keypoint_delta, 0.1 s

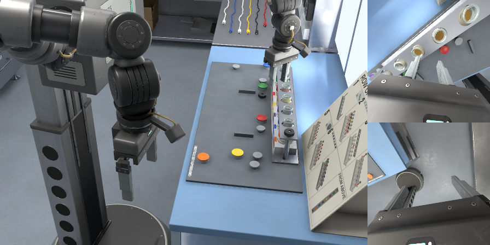R -86 596 666, 0 100 0, -32 0 -95, 110. L 320 767 1334, 0 100 0, -84 0 -54, 43. Base. Camera 915, 0 58 82, 100 0 0

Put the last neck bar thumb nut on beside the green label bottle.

R498501498500499500500500500 L498499498501500500501499500 B500500521
